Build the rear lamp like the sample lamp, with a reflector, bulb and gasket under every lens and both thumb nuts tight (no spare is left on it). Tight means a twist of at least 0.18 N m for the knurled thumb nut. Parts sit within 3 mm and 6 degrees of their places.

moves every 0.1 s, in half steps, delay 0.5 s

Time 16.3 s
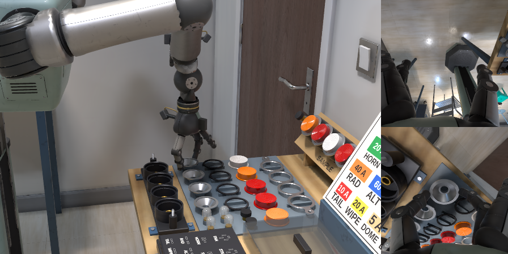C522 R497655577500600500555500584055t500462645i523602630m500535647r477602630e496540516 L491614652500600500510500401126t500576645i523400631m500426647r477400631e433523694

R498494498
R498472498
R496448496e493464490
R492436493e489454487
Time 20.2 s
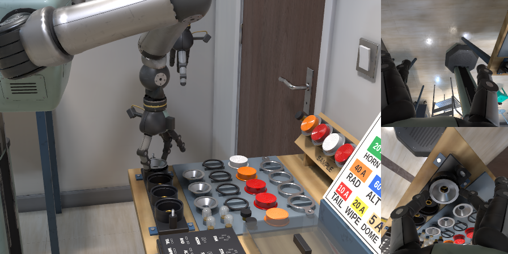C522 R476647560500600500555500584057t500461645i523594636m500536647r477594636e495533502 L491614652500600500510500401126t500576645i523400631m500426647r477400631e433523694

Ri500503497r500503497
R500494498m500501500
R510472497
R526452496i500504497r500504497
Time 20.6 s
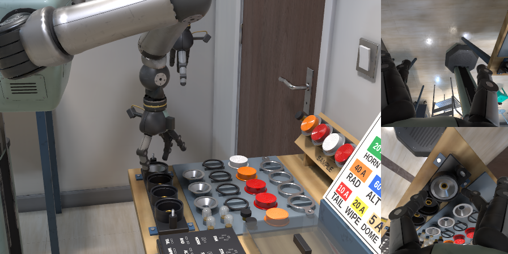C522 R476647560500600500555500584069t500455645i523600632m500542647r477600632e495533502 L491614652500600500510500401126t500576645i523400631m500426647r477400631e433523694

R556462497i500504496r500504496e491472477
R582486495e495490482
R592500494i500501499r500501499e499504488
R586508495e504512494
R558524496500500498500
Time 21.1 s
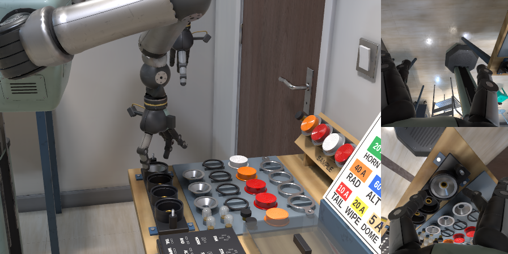C522 R477643560500600500555500584070t500455645i523599632m500543647r477599632e493530499 L491614652500600500510500401126t500576645i523400631m500426647r477400631e433523694

R528540496
R508528498
R500508498
hold
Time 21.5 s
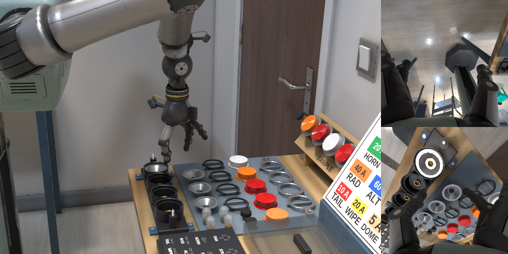C522 R495641559499600500555500584070t500455645i523603629m500543647r477603629e493529496 L491614652500600500510500401126t500576645i523400631m500426647r477400631e433523694

hold
R500516496
R500532496
R498532498
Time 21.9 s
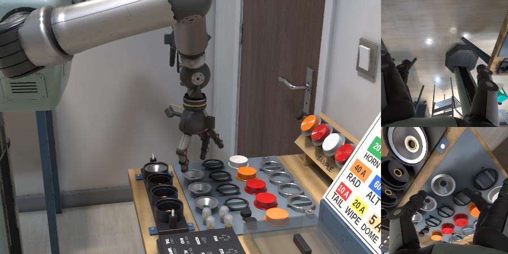C522 R501647559500600500555500584070t500455645i523603629m500543647r477603629e494533497 L491614652500600500510500401126t500576645i523400631m500426647r477400631e433523694

R496522498
R496512496
R496508496
R498506496
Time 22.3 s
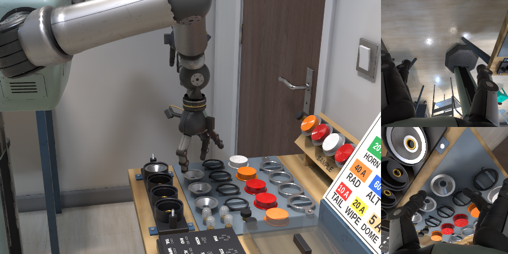C522 R501649558500600500555500584070t500455645i523603629m500543647r477603629e495535498 L491614652500600500510500401126t500576645i523400631m500426647r477400631e433523694

hold
hold
R498500498
hold
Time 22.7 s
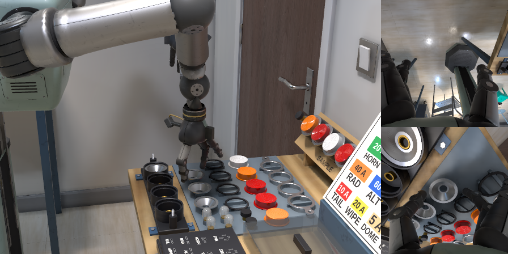C522 R501654558500600500555500584070t500455645i523603629m500543647r477603629e496538498 L491614652500600500510500401126t500576645i523400631m500426647r477400631e433523694

hold
Rt500501500m500498500
Rt500504500m500495500
hold
Rt500504500m500495500
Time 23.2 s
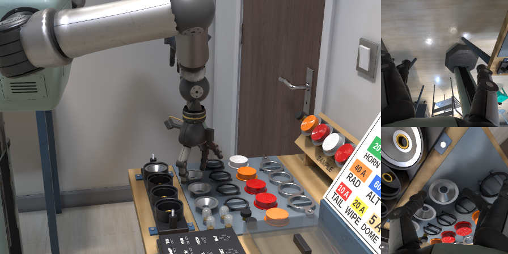C522 R501655558500600500555500584070t500455645i523603629m500543647r477603629e496539498 L491614652500600500510500401126t500576645i523400631m500426647r477400631e433523694

Rt500504500m500495500
Rt500505500m500495500
Rm500495500
Rt500505500m500495500
Rt500500499m500499500
Rt500503499i500498502m500496499r500498502
Ri500495504r500495504
Rm500495499
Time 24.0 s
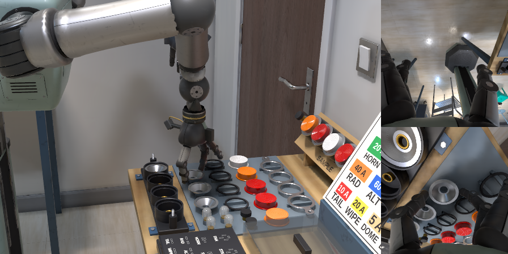C522 R501655558500600500555500584055t500461645i523603629m500535647r477603629e496539498 L491614652500600500510500401126t500576645i523400631m500426647r477400631e433523694

Ri500496503r500496503
Rt500503500i500495504r500495504
hold
hold
R498472498e494478496
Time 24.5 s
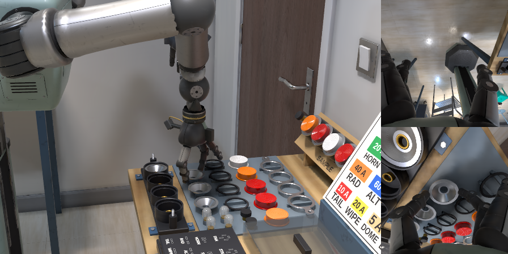C522 R501655558500600500555500584054t500462645i523598633m500534646r477598633e496539498 L491614652500600500510500401126t500576645i523400631m500426647r477400631e433523694

R496444496e487458489
R494432494e485454483
R485434489e485458479
R466448474e484466469
R443466459e485476459
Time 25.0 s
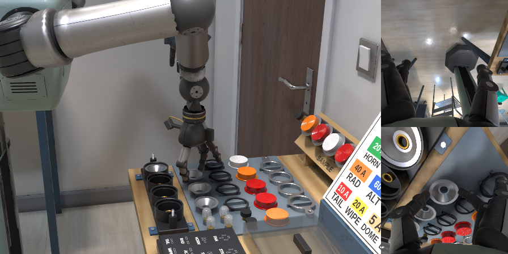C522 R501653558500600500555500584054t500462645i523594636m500534646r477594636e495537498 L491614652500600500510500401126t500576645i523400631m500426647r477400631e433523694

R425484449e487486453
R421498447e489496457
R433518454e496510470
R454532467e505522486
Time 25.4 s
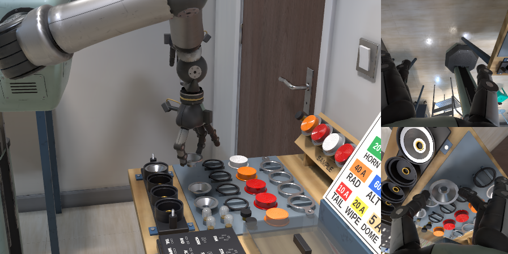C522 R497639556500600500555500584054t500462645i523594636m500534646r477594636e492528493 L491614652500600500510500401126t500576645i523400631m500426647r477400631e433523694

R475536482e510526497
R492530495e510522505
R498522500
R498514500
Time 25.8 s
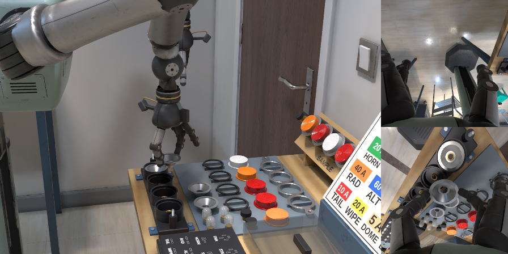C522 R482639545501600500555499584054t500462645i523594636m500534646r477594636e489526484 L491614652500600500510500401126t500576645i523400631m500426647r477400631e433523694

R498508498
R498504498
hold
hold
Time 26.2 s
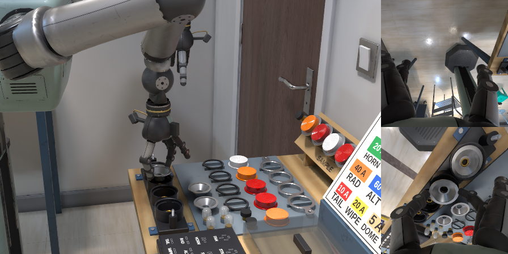C522 R479646543500600500555500584054t500462645i523594636m500534646r477594636e491531485 L491614652500600500510500401126t500576645i523400631m500426647r477400631e433523694

hold
hold
hold
R498500496
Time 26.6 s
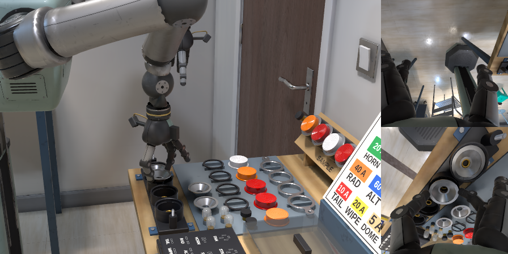C522 R479647543500600500555500584054t500462645i523594636m500534646r477594636e492532485 L491614652500600500510500401126t500576645i523400631m500426647r477400631e433523694

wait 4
R498500500
hold
hold
hold
Rt500501500m500498500
Rt500501500m500499500
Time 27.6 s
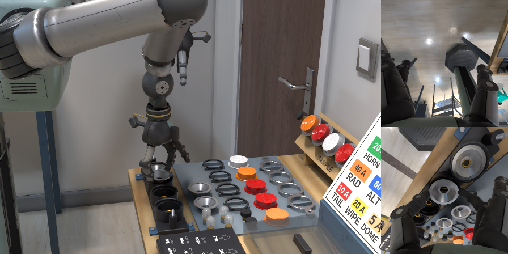C522 R479647543500600500555500584054t500462645i523594636m500534646r477594636e492532485 L491614652500600500510500401126t500576645i523400631m500426647r477400631e433523694

Rt500499500m500501500
Rt500499500m500501500
Rt500498500m500501500
Rt500498500m500502500
Rt500495500i500501500m500505500r500501500
Rt500494500i500505496m500508500r500505496
Rt500495500i500506495r500506495
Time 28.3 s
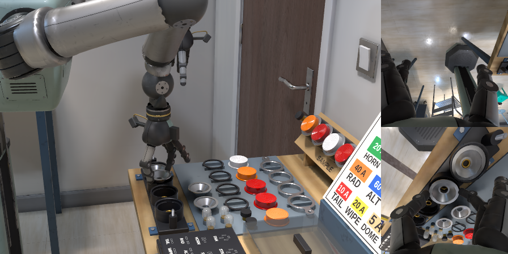C522 R479648543500600500555500584056t500461645i523594636m500535647r477594636e492532485 L491614652500600500510500401126t500576645i523400631m500426647r477400631e433523694

Ri500504497r500504497
Ri500503498r500503498
Ri500504497r500504497
R504484498i500504496r500504496
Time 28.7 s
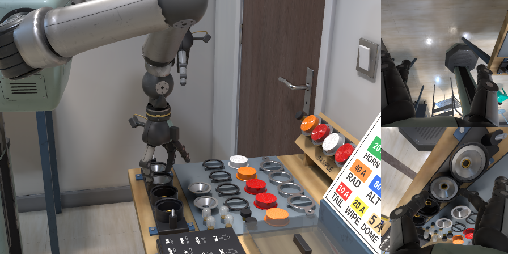C522 R479648543500600500555500584064t500458645i523596635m500539647r477596635e492532485 L491614652500600500510500401126t500576645i523400631m500426647r477400631e433523694

R516460497
R540454494i500504497r500503497
R567472488500498500500e486482473
R587492485e493496480
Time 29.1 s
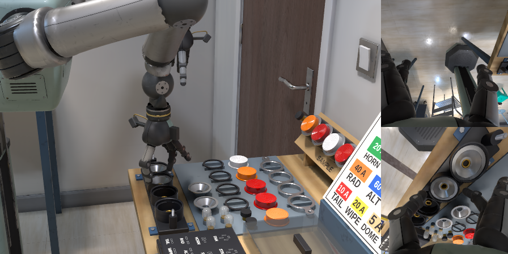C522 R479647543500600500555500584070t500455645i523598633m500543647r477598633e492532485 L491614652500600500510500401126t500576645i523400631m500426647r477400631e433523694

R593504482r500501499e499506488
R575518485e506516496
R543536489e512526503
R518536493e512524507
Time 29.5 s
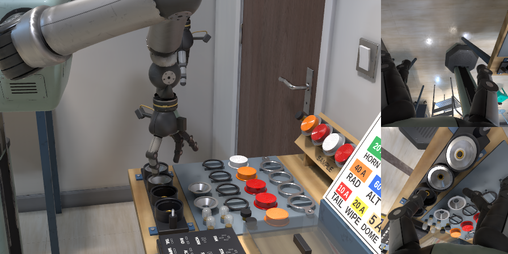C522 R487640542500600500554500584070t500455645i523602629m500543647r477602630e489528480 L491614652500600500510500401126t500576645i523400631m500426647r477400631e433523694

hold
hold
hold
hold
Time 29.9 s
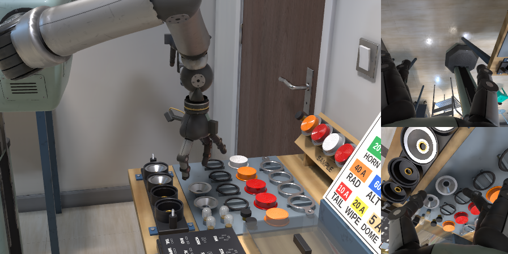C522 R503644539499600500554500584071t500455645i523603629m500543647r477602629e490531479 L491614652500600500510500401126t500576645i523400631m500426647r477400631e433523694

hold
R498500500
hold
R498498500
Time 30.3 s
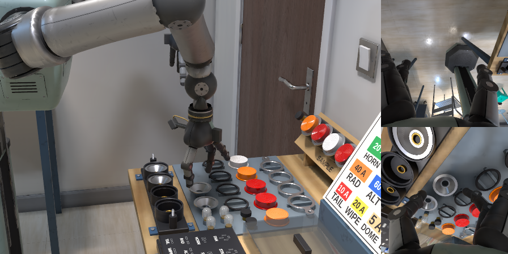C522 R504647539500600500554500584071t500455645i523603629m500543647r477602629e491532480 L491614652500600500510500401126t500576645i523400631m500426647r477400631e433523694

hold
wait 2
R500516498
R500532500
R500532500
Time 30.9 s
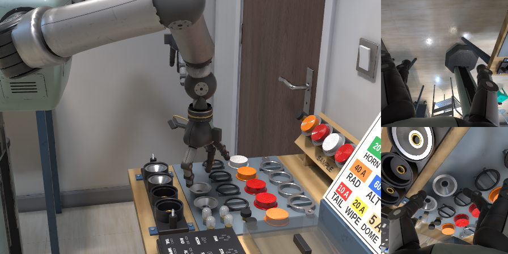C522 R504647539500600500554500584071t500455645i523603629m500543647r477602629e491532480 L491614652500600500510500401126t500576645i523400631m500426647r477400631e433523694

R500522498
R498516498
R498510498e504518496
R498506498e503522490
Re501520492
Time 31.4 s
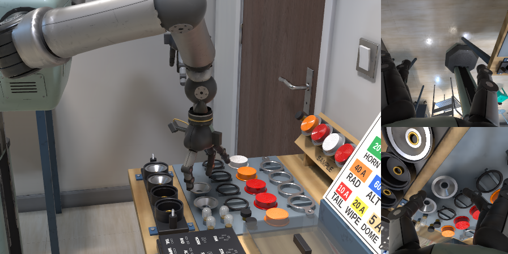C522 R504651540500600500554500584071t500455645i523603629m500543647r477602629e492536481 L491614652500600500510500401126t500576645i523400631m500426647r477400631e433523694

R500500498
hold
hold
hold
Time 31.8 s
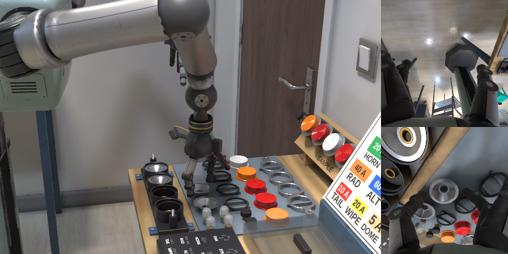C522 R504654540500600500554500584071t500455645i523603629m500543647r477602629e493539480 L491614652500600500510500401126t500576645i523400631m500426647r477400631e433523694

Rt500501500m500498500
Rt500505500m500495500
hold
Rm500495500
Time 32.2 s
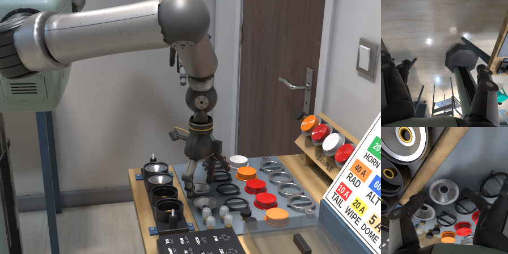C522 R505655539500600500554500584070t500455645i523603629m500543647r477602629e493540480 L491614652500600500510500401126t500576645i523400631m500426647r477400631e433523694

Rt500505500m500495500
Rt500505500m500495500
Rt500505500m500495500
Rt500505500m500495500
Rt500501500m500498500
Rt500502499i500496503m500496499r500497503
Rt500503499i500494505m500495499r500496504
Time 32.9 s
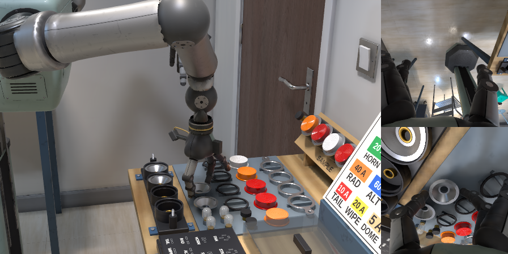C522 R505655539500600500554500584056t500462645i523603629m500535647r477602629e493540480 L491614652500600500510500401126t500576645i523400631m500426647r477400631e433523694

Ri500494505r500495504
Ri500495504r500494505
Ri500496503r500496503
Ri500497503r500496503
R498494498
R498472500
R498448500i500501499
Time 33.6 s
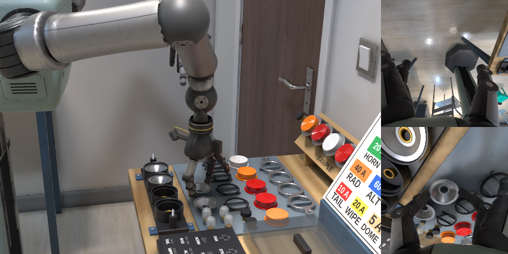C522 R505655539500600500554500584054t500463645i523597633m500534647r477598633e493540480 L491614652500600500510500401126t500576645i523400631m500426647r477400631e433523694

R494436496i500503498r500499501
R485438489
R465452478i500501499e480468471
R442468466e478476461
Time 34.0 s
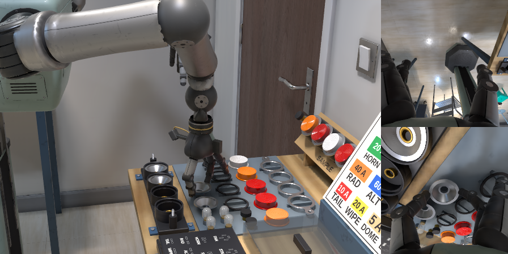C522 R505653539500600500554500584054t500463645i523594636m500534647r477594636e492539479 L491614652500600500510500401126t500576645i523400631m500426647r477400631e433523694

R425486457e475490453
R419500453i500498501r500500499e477500451
R431518460e488512465
R452530471i500497502r500500499e499522480
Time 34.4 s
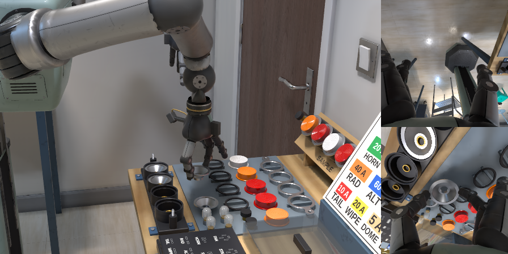C522 R501640537500600500554500584054t500463645i523597634m500534647r477593637e488531474 L491614652500600500510500401126t500576645i523400631m500426647r477400631e433523694

R475534486500500502500e506524494
R492528495
R498520498
R498512500
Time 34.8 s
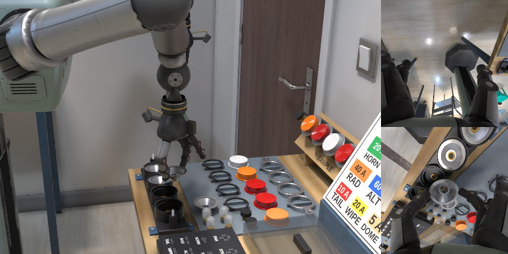C522 R485640528501600500554500584054t500463645i523594636m500534647r477592637e484531465 L491614652500600500510500401126t500576645i523400631m500426647r477400631e433523694

R498506500
R498504498e504516496
R498502498
hold
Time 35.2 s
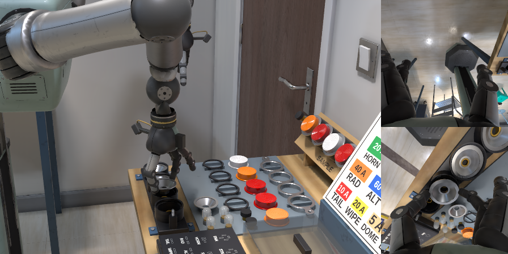C522 R482646527500600500554500584054t500463645i523593637m500534647r477593636e485535464 L491614652500600500510500401126t500576645i523400631m500426647r477400631e433523694

hold
hold
hold
hold
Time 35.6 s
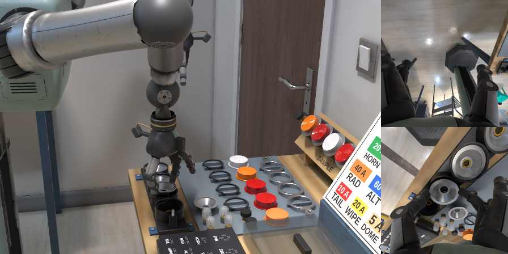C522 R482647527500600500554500584054t500463645i523592637m500534647r477593636e485538464 L491614652500600500510500401126t500576645i523400631m500426647r477400631e433523694

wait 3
Rt500501500m500498500
Rt500499500m500499500
Rm500501500
Rt500499500
Rt500499500m500502500
Rt500498500
Rt500495500i500501500m500505500r500501500
Rt500494500i500505496m500507500r500505497
Ri500507495r500506496
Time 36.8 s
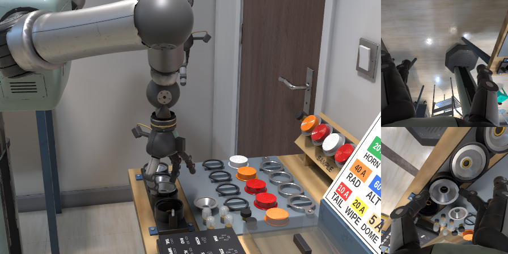C522 R482648527500600500554500584056t500461645i523592637m500535647r477593636e485538464 L491614652500600500510500401126t500576645i523400631m500426647r477400631e433523694

Rr500507495
Ri500506495r500505496
Rr500504497
R504484498i500503497
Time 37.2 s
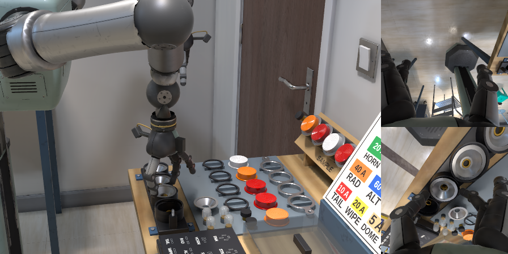C522 R482648527500600500554500584061t500459645i523594636m500538647r477594636e485538464 L491614652500600500510500401126t500576645i523400631m500426647r477400631e433523694

R516458495i500502498r500502498
R539454488
R569472482i500503497
R589490476r500502498
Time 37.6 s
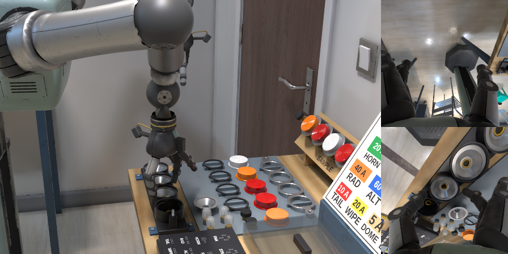C522 R482648527500600500554500584069t500456645i523600632m500543647r477601630e485538464 L491614652500600500510500401126t500576645i523400631m500426647r477400631e433523694

R592500472e498500498
R577514477i500504496
R545534489
R518536497
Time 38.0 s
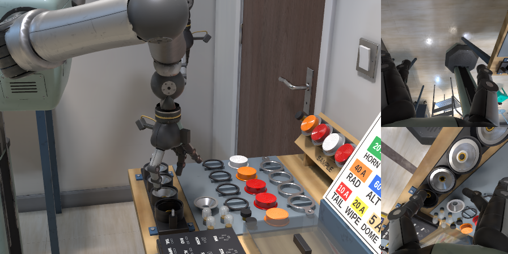C522 R489640525500600500554500584070t500455645i523600632m500543647r477601631e482534460 L491614652500600500510500401126t500576645i523400631m500426647r477400631e433523694

R502518498
hold
hold
R498498500
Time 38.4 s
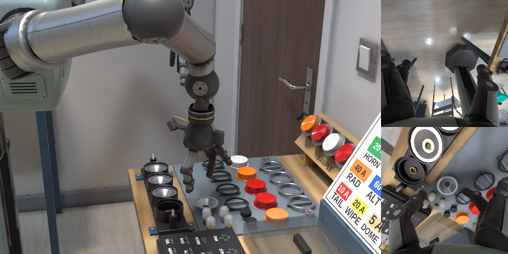C522 R507642520499600500554500584070t500455645i523600631m500543647r477601631e483536460 L491614652500600500510500401126t500576645i523400631m500426647r477400631e433523694

R500508500
R498526500
R498534500
R498528500
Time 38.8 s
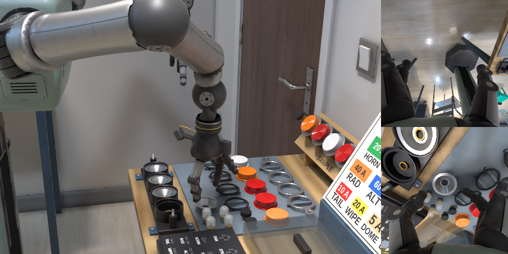C522 R508646520500600500554500584070t500455645i523600631m500543647r477601631e484538461 L491614652500600500510500401126t500576645i523400631m500426647r477400631e433523694

R496518498
R496512498
R498506500e502514498
R498504500e502518496
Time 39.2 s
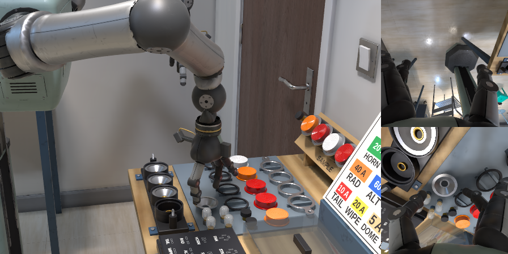C522 R508650520500600500554500584070t500455645i523600631m500543647r477601631e485540461 L491614652500600500510500401126t500576645i523400631m500426647r477400631e433523694

Re502516496
hold
hold
hold
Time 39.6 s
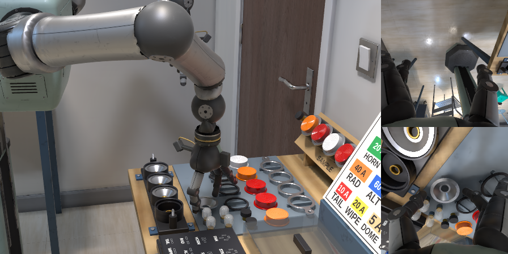C522 R508654520500600500554500584070t500455645i523600631m500543647r477601631e485543462 L491614652500600500510500401126t500576645i523400631m500426647r477400631e433523694

R498498500
Rt500504500i500502498m500497500r500502498
Rt500505500m500495500
hold
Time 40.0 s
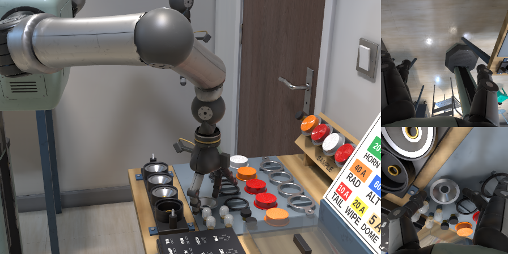C522 R508655520500600500554500584070t500455645i523600631m500543647r477601631e486545461 L491614652500600500510500401126t500576645i523400631m500426647r477400631e433523694

Rt500505500i500503497m500495500
Rt500505500m500495500
Rt500505500m500495500
Rt500505500m500495500
Rt500501500m500499500
Rt500502499i500502498m500496499r500501499
Ri500501499m500495499r500499500
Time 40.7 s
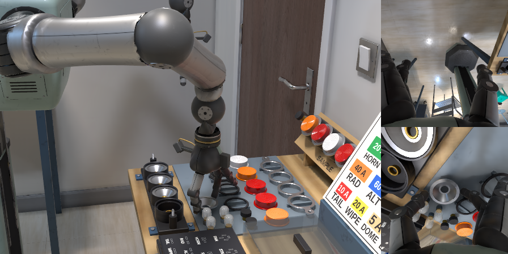C522 R508655520500600500554500584057t500462645i523599632m500536647r477600632e486545461 L491614652500600500510500401126t500576645i523400631m500426647r477400631e433523694

Rt500503499i500499500r500499501
Rt500503500r500499501
hold
Ri500502498
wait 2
R496470500
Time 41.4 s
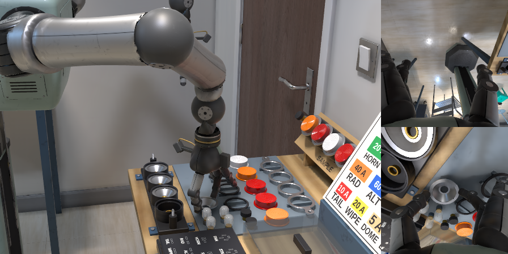C522 R508655520500600500554500584054t500463644i523596635m500535646r477597634e486545461 L491614652500600500510500401126t500576645i523400631m500426647r477400631e433523694

R494440500
R490426495
R477430487
R448454475e468474466
R422480463e461488454
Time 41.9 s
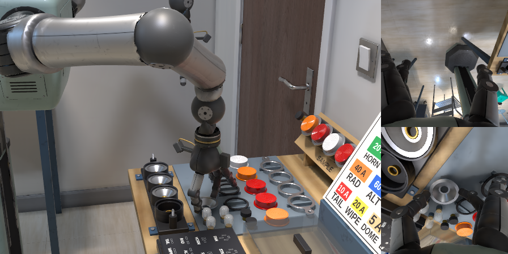C522 R508654520499600500554500584054t500463645i523593637m500535646r477598634e485544460 L491614652500600500510500401126t500576645i523400631m500426647r477400631e433523694

R413504457e463508452
R422520463e471518460
R450530475
R479534489
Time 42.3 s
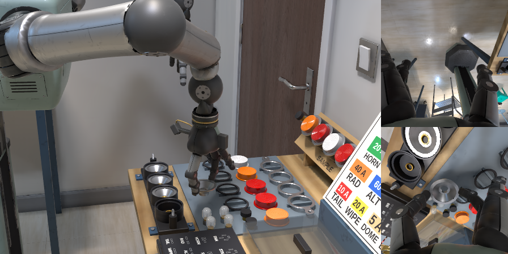C522 R504639519500600500554500584054t500463645i523593637m500535646r477598634e479537454 L491614652500600500510500401126t500576645i523400631m500426647r477400631e433523694

R494528496
R496518498
R496510500
R498506500
